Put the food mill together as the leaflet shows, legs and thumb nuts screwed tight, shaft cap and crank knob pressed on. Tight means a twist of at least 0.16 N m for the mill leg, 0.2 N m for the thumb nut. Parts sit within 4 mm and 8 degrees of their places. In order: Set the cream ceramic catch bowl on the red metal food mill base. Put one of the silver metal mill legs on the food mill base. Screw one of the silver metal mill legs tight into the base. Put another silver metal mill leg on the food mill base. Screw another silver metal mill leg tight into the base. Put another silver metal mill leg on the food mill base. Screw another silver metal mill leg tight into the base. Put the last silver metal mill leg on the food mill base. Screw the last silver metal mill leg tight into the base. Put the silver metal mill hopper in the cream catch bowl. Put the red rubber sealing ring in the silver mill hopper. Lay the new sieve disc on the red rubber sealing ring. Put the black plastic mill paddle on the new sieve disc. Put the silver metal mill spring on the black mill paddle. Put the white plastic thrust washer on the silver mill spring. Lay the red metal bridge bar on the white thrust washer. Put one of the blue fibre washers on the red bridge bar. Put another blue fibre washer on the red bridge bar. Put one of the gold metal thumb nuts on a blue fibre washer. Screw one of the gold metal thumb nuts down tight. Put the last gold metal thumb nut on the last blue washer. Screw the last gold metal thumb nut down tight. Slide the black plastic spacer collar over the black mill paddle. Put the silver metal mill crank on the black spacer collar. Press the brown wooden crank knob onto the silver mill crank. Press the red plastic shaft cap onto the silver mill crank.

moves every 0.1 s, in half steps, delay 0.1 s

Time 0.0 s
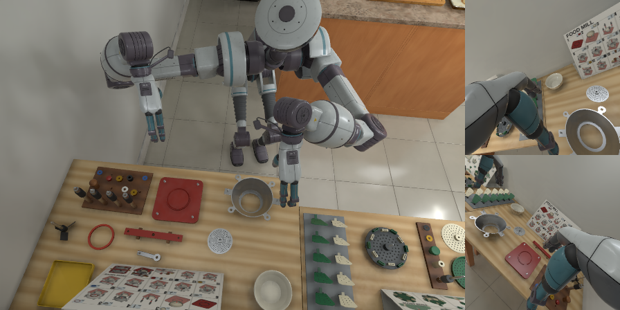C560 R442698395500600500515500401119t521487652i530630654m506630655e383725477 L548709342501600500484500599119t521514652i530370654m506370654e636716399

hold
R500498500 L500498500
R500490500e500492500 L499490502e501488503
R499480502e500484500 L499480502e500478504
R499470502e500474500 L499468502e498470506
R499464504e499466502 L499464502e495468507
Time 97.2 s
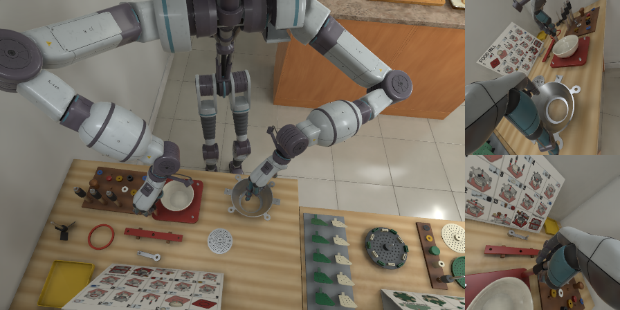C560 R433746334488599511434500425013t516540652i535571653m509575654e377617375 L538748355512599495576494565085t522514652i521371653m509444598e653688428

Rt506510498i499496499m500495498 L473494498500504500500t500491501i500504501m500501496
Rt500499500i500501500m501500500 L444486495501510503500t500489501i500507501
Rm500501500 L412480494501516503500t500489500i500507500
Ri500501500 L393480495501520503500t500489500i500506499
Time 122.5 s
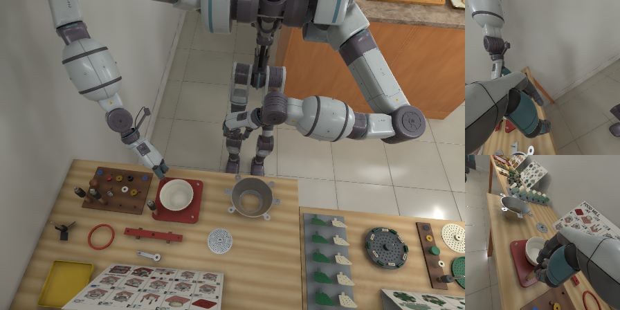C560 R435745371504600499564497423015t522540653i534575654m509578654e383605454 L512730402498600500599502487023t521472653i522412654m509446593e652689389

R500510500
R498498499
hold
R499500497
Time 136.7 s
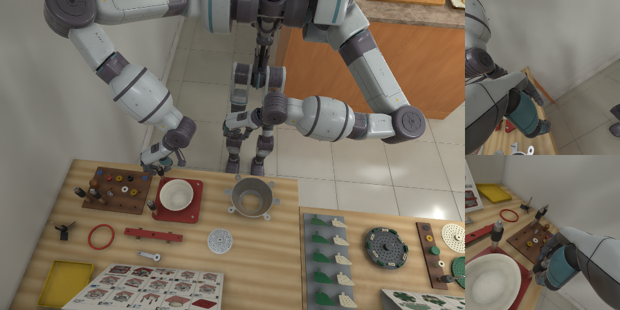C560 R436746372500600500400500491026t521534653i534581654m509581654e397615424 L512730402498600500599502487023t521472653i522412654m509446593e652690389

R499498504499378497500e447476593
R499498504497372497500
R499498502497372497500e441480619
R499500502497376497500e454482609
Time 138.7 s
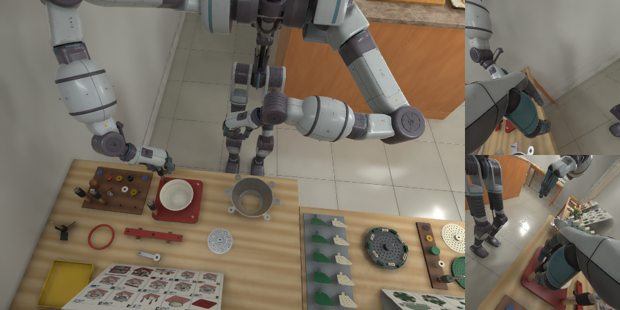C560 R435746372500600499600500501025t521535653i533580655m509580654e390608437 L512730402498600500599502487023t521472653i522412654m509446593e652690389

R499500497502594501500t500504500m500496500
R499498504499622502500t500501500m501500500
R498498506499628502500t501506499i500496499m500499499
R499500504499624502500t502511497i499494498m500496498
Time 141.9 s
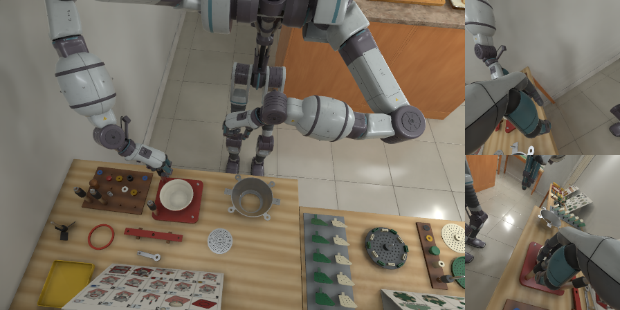C560 R435746371500600499600500492024t521536653i534580655m509581654e390608438 L512730402498600500599502487023t521472653i522412654m509446593e652690389

R499498502503532499500t500502500i500498500m500499500
R499498504502588501500t500506498i499497499m500499499
R499498504501620503500t501511497i499495498m500497498
R499500504499628502500t502513496i499493498m500495498
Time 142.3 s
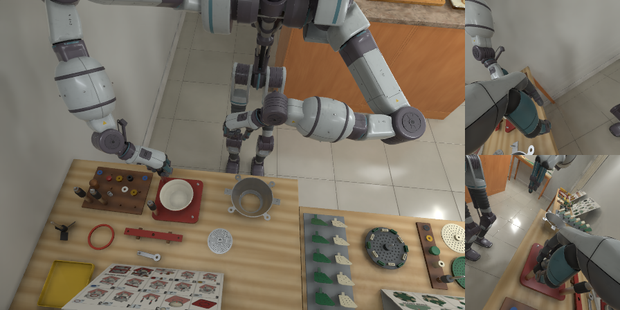C560 R435746371500600501593500463018t520539653i534577655m509577654e387605445 L512730402498600500599502487023t521472653i522412654m509446593e652690389

R500500500499626502500t503513497i499492498m500494498
R502500501499620502500
R500500500499618502500
R499500502499616504500i498494498m500497499e482534508
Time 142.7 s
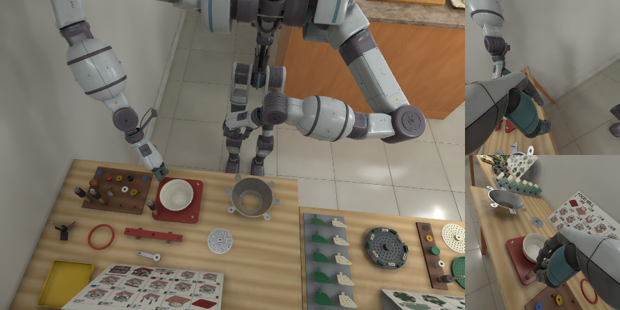C560 R435746371501600501534501406016t521539653i534576655m509576654e384604453 L513730402497600500599502487023t521472653i522412654m509446593e652690389

R499502502499618504500t503512497e494542476 Le498502499
R500502500500620504500t502510497i499495498m500498499
R501502498500622504500t501509497e531530409
R500504500502624505500
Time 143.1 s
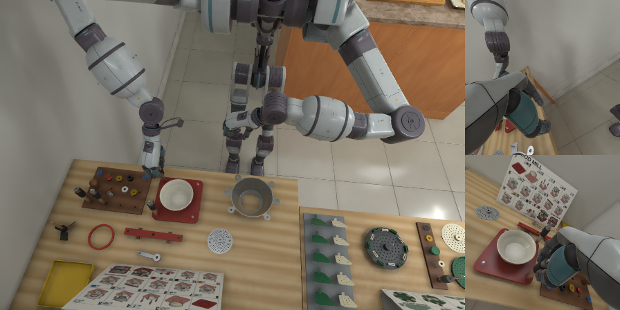C560 R436746372502600500454501411016t522539653i534577655m509576654e385611444 L512730402498600499599502487023t521472653i522412654m509446593e652690389

R500502500502626505500t501511497e563520381
R500502500503628503500t502514496i498494498m500497499
R500502500503606503500
R500502500503560503500
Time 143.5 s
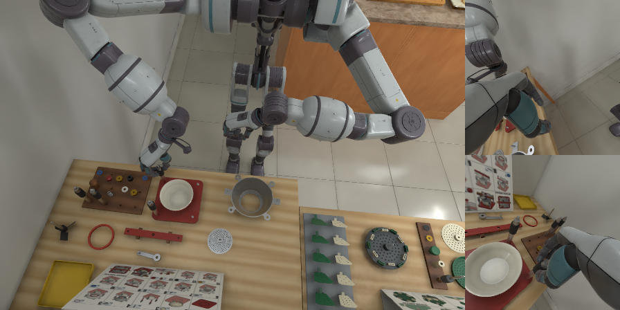C560 R436746371502600499403501478016t521539653i534576654m509575653e395616426 L513730402498600499599502487023t521472653i522412654m509446593e652690389

hold
hold
hold
R496502499500502500500t501511497i499495499m500498499
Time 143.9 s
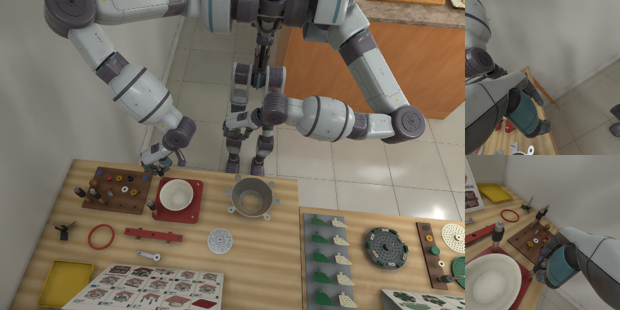C560 R436746371500600500400500494016t522539653i534577654m509575653e397616423 L512730402498600500599502487023t521472653i522412654m509446593e652690389

R497502497500496500500t500504499i500498500m500499500
R495502496500456500500t500499500i500501500m500501500
R495502496500408500500
R496500499499378497500t501500500m500501500
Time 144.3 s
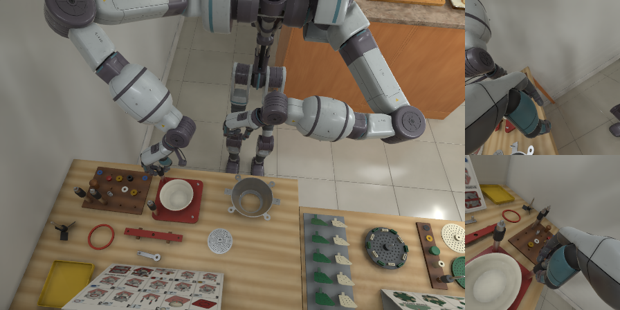C560 R436746371500600500403500476019t521537653i534577654m509576654e394614428 L513730402497600500599502487023t521472653i522412654m509446593e652690389

R497500501497370497500t500501500i500502500m500501500e439480612
R497498503497372497500t499500499i500502500m500502500
R499498504497374497500i500502500e452478612
R499498502497376497500t499501499
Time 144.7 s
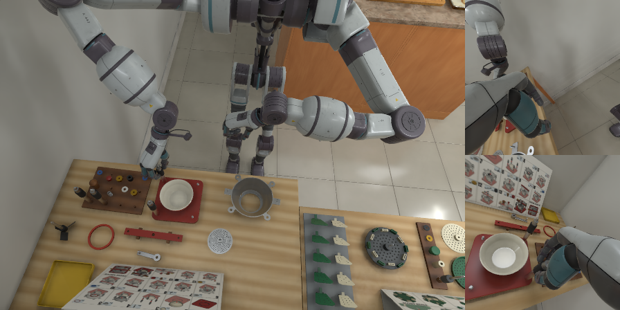C560 R435746371499600501455501411022t522535653i534579654m509578654e384610448 L512730402497600500599502487023t521472653i522412654m509446593e652690389

R500498500497380497500e489466551
R498498499498382495500m500501500
R498496499500382496500i500501500m500502500
R499502504501378496500
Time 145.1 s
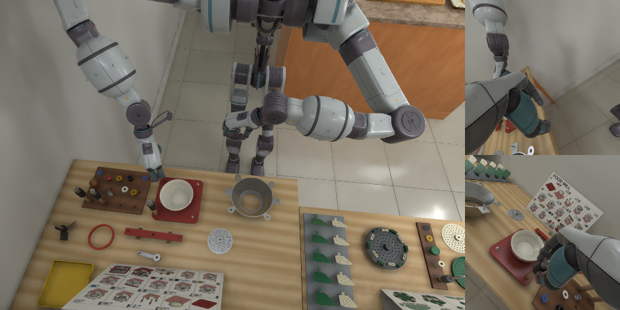C560 R435746371499600500535500406023t521535652i534580654m509579654e385603453 L512730402497600499599502487023t521472653i522412654m509446593e652690389

R500500500500374496500t500500501
R498500499501372496500m500501501e520520437 Le501500498
R497500501501370498500t500499501
R497500501503396499500t500502500i500498500m500498500
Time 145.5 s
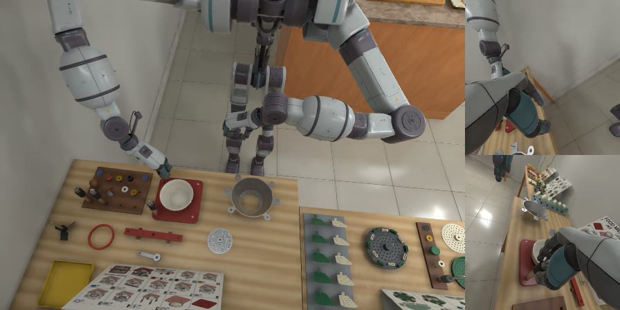C560 R435746371500600499594500465025t521535653i534581654m509581654e389606441 L512730402498600500599502487023t521472653i522412654m509446593e652690389

R500498500503440499500t500505500i500496500m500495500
R502500501503504499500
R499500504502568501500t500501500i500501500m500501500
R498500506502610501500t501506498i500500499m500500499
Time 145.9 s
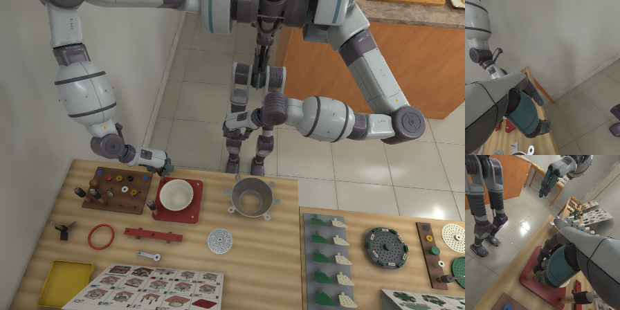C560 R435746371500600500600500491019t521538654i534578654m509577654e390606440 L513731402498600500599502487023t521472653i522412654m509446593e652690389

R499498504502626501500t502511497i499497499m500498499
R499500502499626502500t502513496i499494498m500495498
R500500500499622502500t502511497
R501500498499618502500t502512497i499493499m500495498
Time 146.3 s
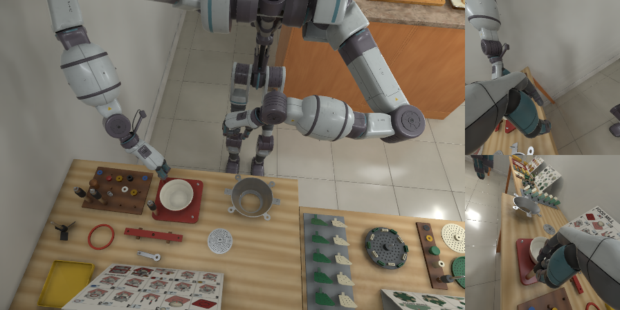C560 R435746371500600501559501419016t521540653i534578654m509577654e385603452 L512730402498600500599502487023t521472653i522412654m509446593e652690389

R501500498499618504500i499494499e478534519
R501500498499618504500
R501500498500618504500t502514496e501542460
R501500496500620504500e526530418
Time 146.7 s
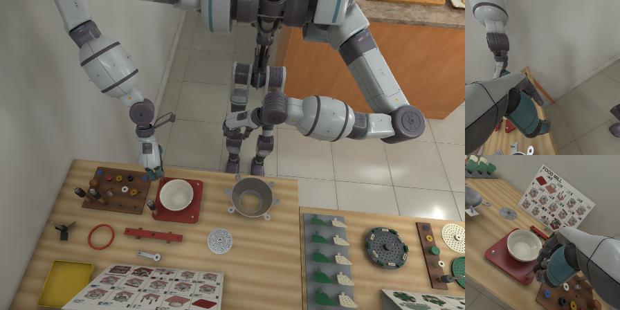C560 R435746371501600500481501402016t521539653i534577654m509576653e382611451 L512730402498600500599502487023t521472653i522412654m509446593e652690389

R502502494500624504500
R500502494500626504500e560520379
R500502496502628505500
R500502496502620505500
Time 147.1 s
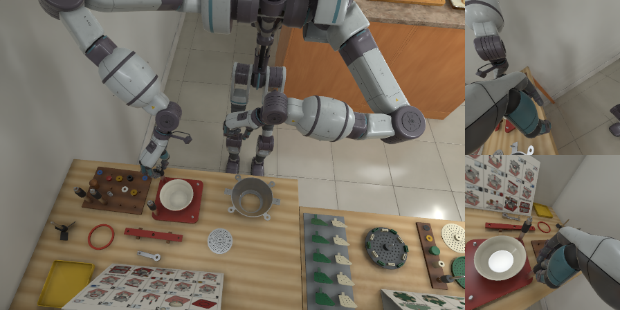C560 R436746371502600499413501450016t521539653i534576654m509575653e392615431 L513730402498600500599502487023t521472653i522412654m509446593e652690389

R500502496503578503500
R500502496503532503500
hold
hold
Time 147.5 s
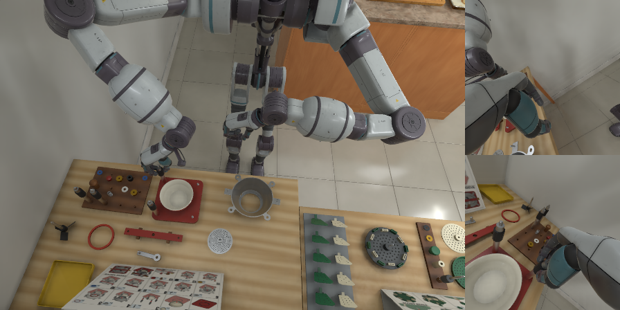C560 R436746371500600500400500494016t520539653i534576654m509575653e397617423 L512730402498600500599502487023t521472653i522412654m509446593e652690389

R497502497500500500500
R500500500
hold
hold
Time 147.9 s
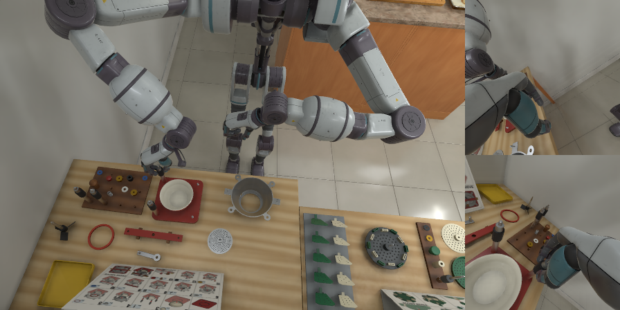C560 R436746371500600500400500494016t520539653i534577654m509576653e397617423 L513730402498600500599502487023t521472653i522412654m509446593e652690389

hold
R500500500
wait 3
R498500499500502500500t502509498i499496499m500498499
R497502497500496500500t501503500i500499500m500499500
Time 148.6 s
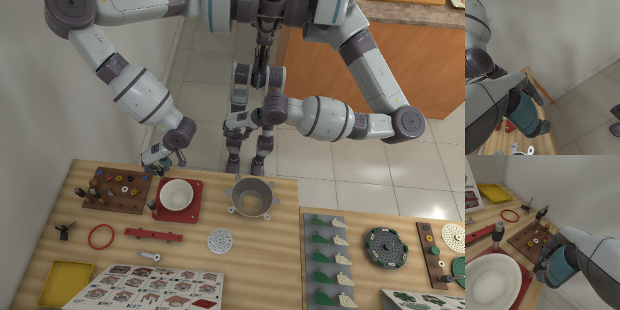C560 R436746371500600500400500494016t521539653i534577654m509576653e397617423 L512730402498600500599502487023t521472653i522412654m509446593e652690389

R495502496500454500500t500499500i500501500m500501500
R497502497501408498500
R496500500499378497500t500500499i500502500m500501500
R497500503497372497500i500502500m500501500e435484617
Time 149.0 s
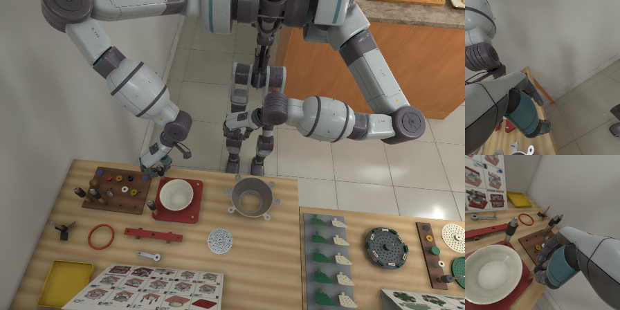C560 R436746370500600501416501446021t521536653i534578654m509577654e391614433 L513730402497600500599503487023t521472653i522412654m509446593e652690389

R496498505497372497500t499500499i500502500m500502500
R499498502497376497500e451482614
R500496500497380497500e470472589
R500498500497384497500
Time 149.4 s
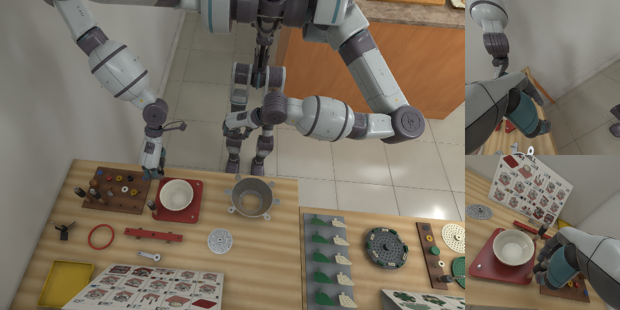C560 R436746371499600501485500401023t520535653i534580654m509579654e382609452 L512730402497600499599502487023t521472653i522412654m509446593e652690389

R497500501498386495500t500501500
R498498499500388496500t501500500
R498498499500386496500i500501500m500501500
R498500499501382496500e523494447
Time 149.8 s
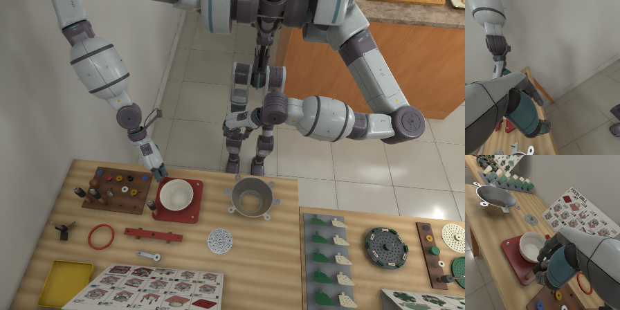C560 R436746371499600499559500419023t521536653i534580654m509579654e385603451 L512730402498600500599502487023t521472653i522412654m509446593e652690389

R497500501501378496500
R497500501501376498500
R500500500501388498500t500501501i500499501m500499501
R501500498503428499500t500503501i500496501m500497501
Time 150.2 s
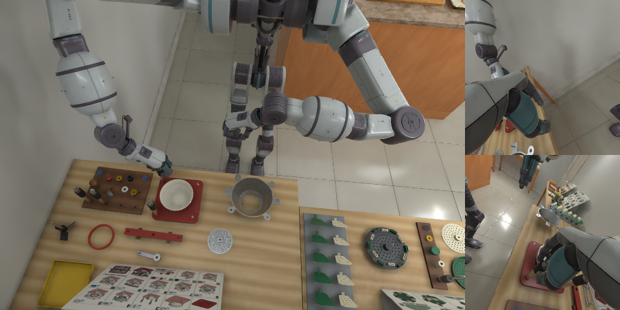C560 R435746371500600498599500488024t521536653i534581654m509580654e390606439 L512730402498600499599502487023t521472653i522412654m509446593e652690389

R500502500504482500500i500495500m500496501
R499500502502550501500t500502500i500498500m500499500
R499500502502600501500t501506499i499497499m500498499
R499498504500626500500t501511497i499495498m499496498
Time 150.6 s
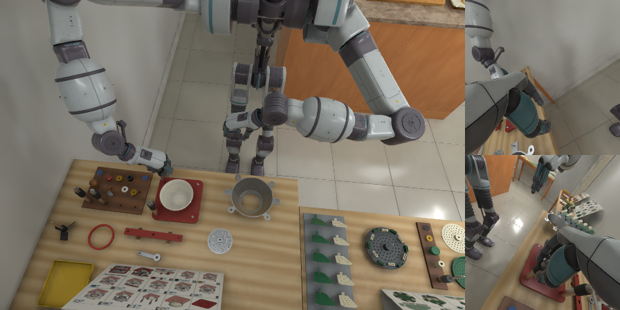C560 R435746371500600500595500468019t521538653i534578655m509577654e389605442 L512730402497600500599502487023t521472653i522412654m509446593e652690389

R499500502499628502500t502513496i499494498m499495498
R500500500499624502500i499492498m500494498
R502500501499620502500t503512497
R502500501499616502500t502513497i499492498
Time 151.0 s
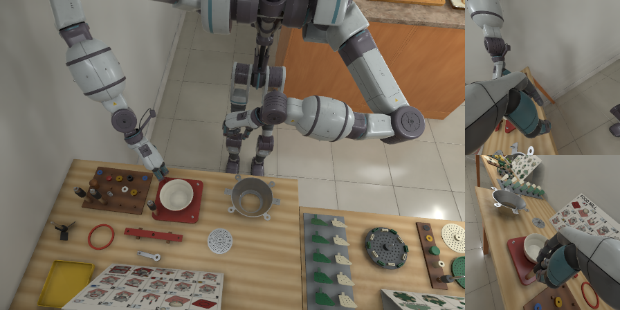C560 R435747371501600501537500407016t521539653i534576655m509574653e384604453 L512730402497600500599502487023t521472653i522412654m509446593e652690389

R500500500501612503500i499494498m500497499e480546507
R500500500500614504500t503513497m500498499e496546471 Le499496502
R503502499500618504500t503510497i499495498e516536431
R503500497500622504500t502508498i499496499m500499500
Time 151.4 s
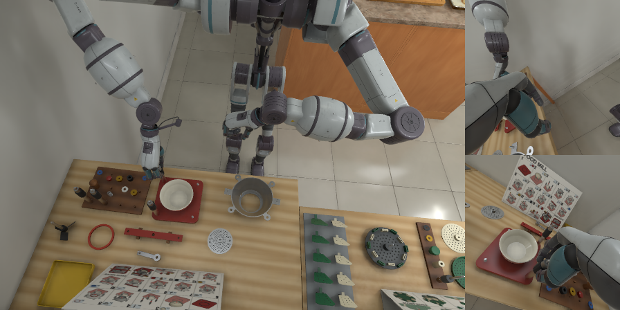C560 R435746371501600500460501408016t521539653i534576655m509575654e383612450 L512730402498600499599502487023t521472653i522412654m509446593e652690389

R501504496500626504500t502508498
R501502496502628505500t502509498e562520378
R501502496502628505500t502510498
R503502497502598505500
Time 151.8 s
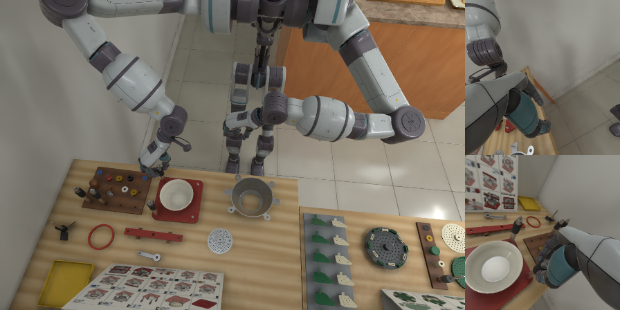C560 R436746371502600499404501472017t520538653i534576654m509574654e392617429 L513730402498600500599502487023t521472653i522412654m509446593e652690389

R501502496503550503500t503510498i499497499
Rt504508498
hold
Rt504507498i500497499m500499499
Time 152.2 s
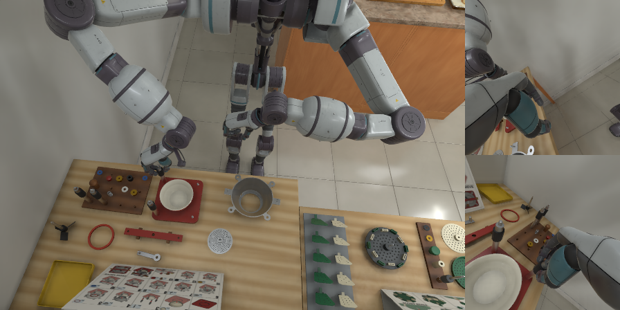C560 R436746371501600500400501494017t520538653i534576654m509575654e396618424 L512730402498600499599502487023t521472653i522412654m509446593e652690389

Rt502505499i500498500
R500502496500502500500t500502500i500499500m500500501
R499502497500496500500t499500500i499500500m500501500
R499502497500458500500t500499500i500501500m500501500
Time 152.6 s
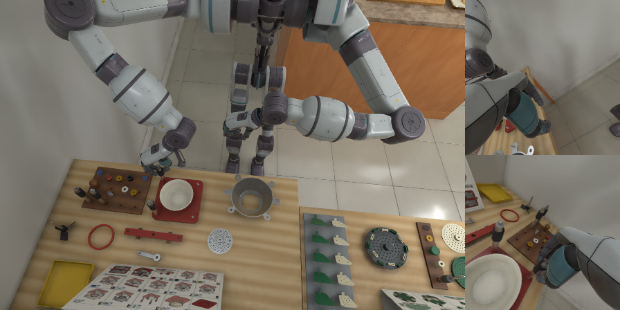C560 R436746371500600500400500494018t519537653i534576655m509576654e396618424 L512730402498600500599502487023t521472653i522412654m509446593e652690389

R498500499500418500500m500501500
R499498502498398499500t501499500i500502500m500501500
R499498504497394497500t500498500i500504500m500504500
R499500504497392497500t500498500m500503500e446488606
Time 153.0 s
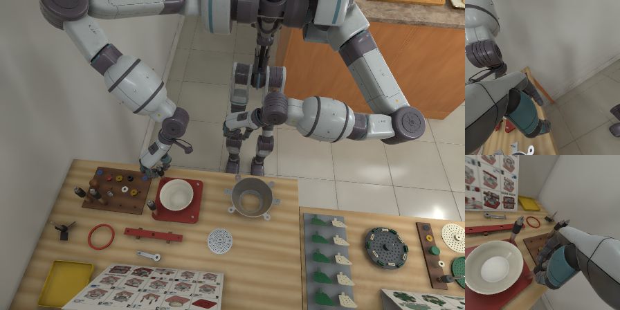C560 R436746371500600501422500437023t520535654i534579655m509578654e388615436 L512730402497600500599502487023t521472653i522412654m509446593e652690389

R497500501497392497500
R500498500497392497500t501500500m500501500e462480597
R499500502499392497500m500501500
R498498499499392497500
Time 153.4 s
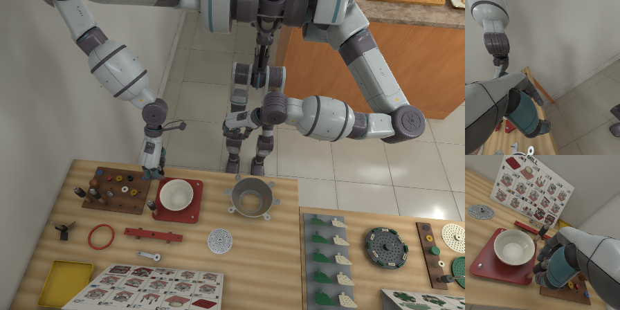C560 R436747371499600501486501401026t521534654i534581655m509580654e382611453 L512731402498600500599502487023t521472653i522412654m509446593e652690389

R498496499498400495500t501504500i500497500m500498501
R497498501500434496500t501506500i500495500m500496501
R497500501501480498500t501502500i500499500m500499500
R501500498501538498500t500505499i499497499m500498499e492514505
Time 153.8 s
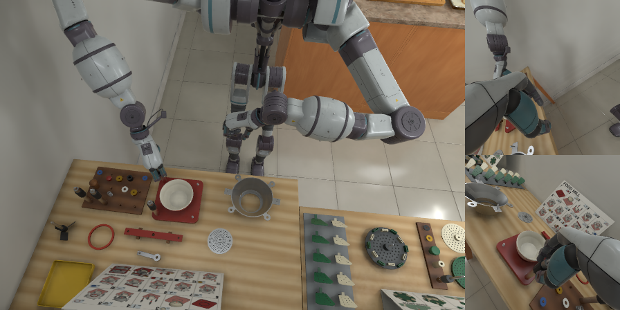C560 R435746371499600500532500405020t522538654i534578655m509578655e383605455 L512730402498600500599502487023t521472653i522412654m509446593e652690389

R503500499501582498500t500509497i499495498m500497498
R502500501500604500500t501511497m500496498e486552492
R502502501501608503500t503513497i499495499e502544456
R503500497500606504500t503512497m499497499
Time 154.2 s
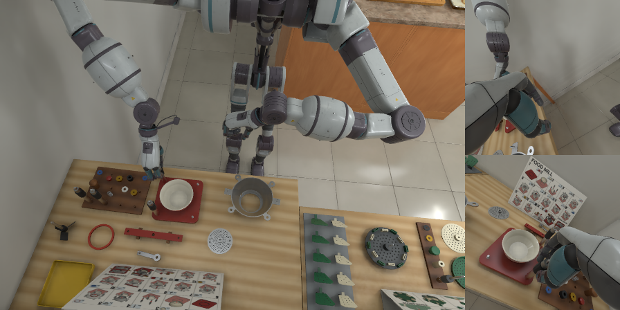C560 R435747372501600500470501405016t520539653i534577654m509576653e381614453 L512730403498600499599502487023t521472653i522412654m509446593e652690389

R504500495500606504500t503513496i499493498e542516398
R501500496500608504500i499494498
R501502496503608503500m500498499
R501502496503608503500
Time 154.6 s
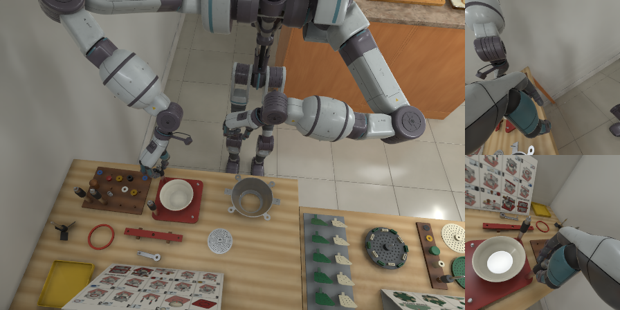C560 R436746371501600499413501450016t519539653i533576654m508575653e389617435 L513730402498600500599502487023t521472653i522412654m509446593e652690389

R501500496503598503500
R501500496503562503500
hold
hold
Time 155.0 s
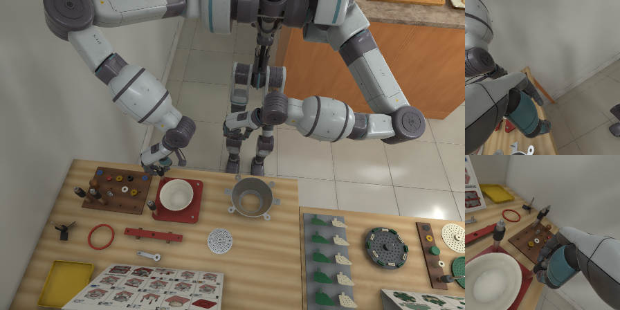C560 R436746371500600500400500493016t519539653i533577654m508575653e394620425 L512730402498600500599502487023t521472653i522412654m509446593e652690389

R499500502500500500500
Rt505513497
hold
hold
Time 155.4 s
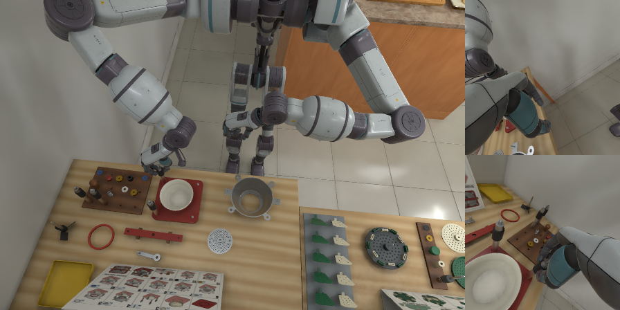C560 R436746371500600500400500493016t520540653i533577654m508575653e395620425 L512730402498600500599502487023t521472653i522412654m509446593e652690389

hold
hold
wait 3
R499500497500502500500t503508498i499495499m500499500
R498500495500498500500t501502500i500499500
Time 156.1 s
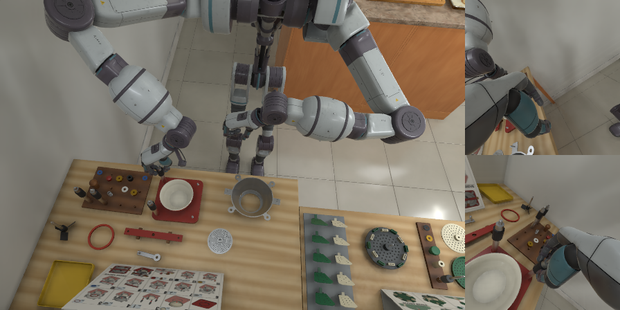C560 R436746371500600500400500494016t520539653i534577654m508575653e395620425 L512730402498600500599502487023t521472653i522412654m509446593e652690389

R496500494500462500500t500499500i500501500m500501500
R498500495500420500500
R496500499498394499500t501500500i500502500m500502500
R497500501497388497500i500502500
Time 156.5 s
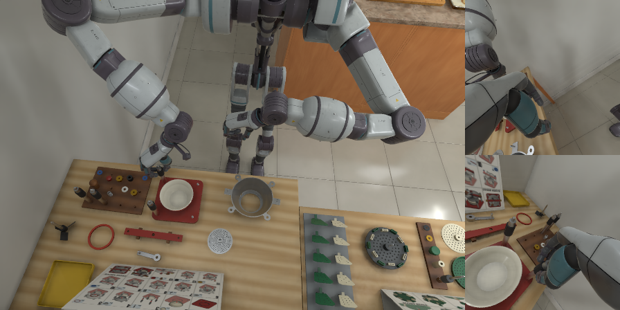C560 R436746370500600501412500452021t521536653i534578654m508577653e390617433 L513730402497600500599502487023t521472653i522412654m509446593e652690389

R497500503497386497500t499500499m500502500e439494618
R499498504497386497500m500501500
R497498501497386497500e463480601
R497498501497388497500
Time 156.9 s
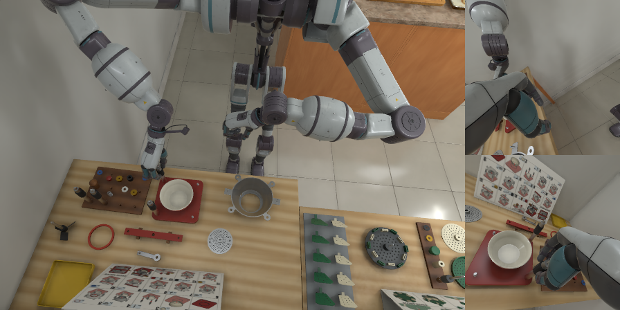C560 R435747371499600501471501404023t520536653i533580654m508578653e381614453 L512730402497600500599502487023t521472653i522412654m509446593e652690389

R498498499497388497500t500501500
R500498500500396496500t501500500m501501501
R497498501500428496500t501503500i500496500m501498501
R498498499501464498500m500497501
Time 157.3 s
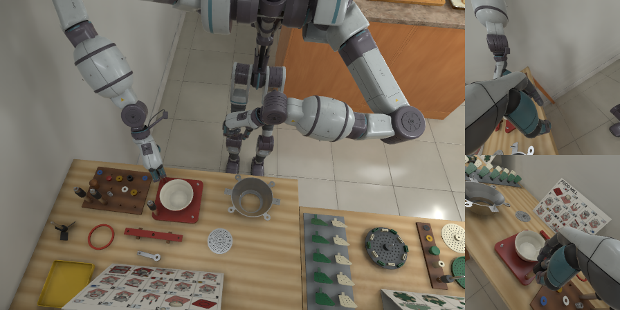C560 R435746371499600500537500407022t521536653i534579654m509578654e383606455 L512730402498600500599502487023t521472653i522412654m509446593e652690389

Ri500496500m500496500
Rt501499500i499500500m499500500
R499500502t501509498i499496499m500497498
Rt502520494i499491497m499492496
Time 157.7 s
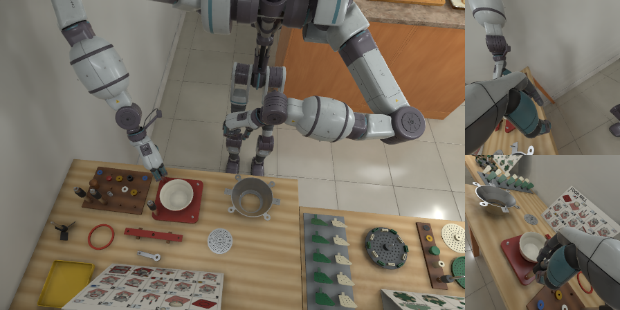C560 R435746371500600500542500409018t521538653i533578655m509576654e383605454 L512730402498600500599502487023t521472653i522412654m509446593e652690389

Rt503527491i498485495m499488495
Rt503523492i498486495m499490496
Rt502517495i498489497m500493498
R503498499
hold
Rm500494497
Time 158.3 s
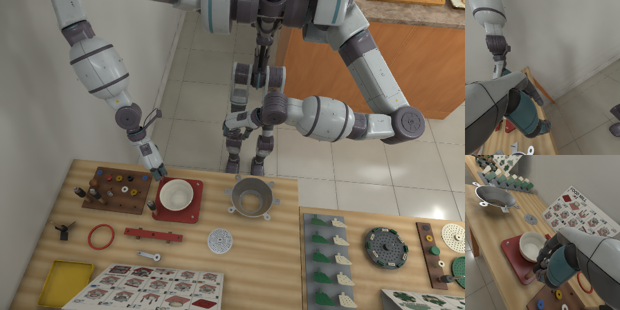C560 R435746371500600500542500409014t521540652i534577655m508573653e383605454 L512730402498600500599502487023t521472653i522412654m509446593e652690389

Rt502520494i498488496m500493497
Rt502523492i498487495m500492496
Rt502525491i498485495m500491496
R504500501500502500500t502526491
R506500502500506500500
R507500503501514498500
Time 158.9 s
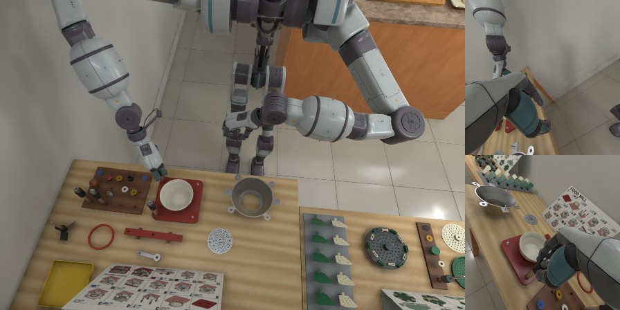C560 R435746371500600500541500409014t521540652i534576654m508573653e383605455 L512730402498600500599502487023t521472653i522412654m509446593e652690389

R507500503501522498500
R506500502500536500500e489516511
R506500500500554500500
R506500500500568500500t506526490i497487495m500489495
